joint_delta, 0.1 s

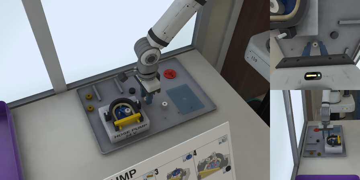R joints 7 47 94 0 39 -10, 634 -73 27, 0 0 -100, 5 -100 0, 30. Torso joints 480. Camera 926 492 794, -26 -60 -75, -91 41 -1

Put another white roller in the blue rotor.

R500500499500501500483
